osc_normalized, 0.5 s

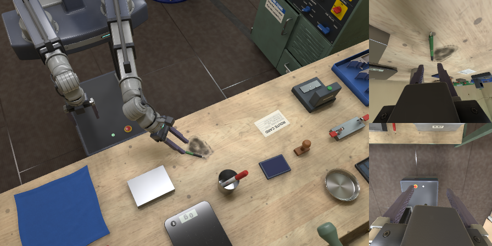R 458 -139 1, 0 0 -100, -9 -100 0, 80. L 763 140 66, 47 50 -73, -73 68 0, 33. Camera 1190 -97 1072, -44 24 -86, 45 89 2

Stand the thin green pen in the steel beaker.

[0.000, 0.000, 0.000, 0.000, 0.000, 0.000, -1.00, -0.073, -0.024, -0.018, -0.029, 0.024, -0.027, 0.18]
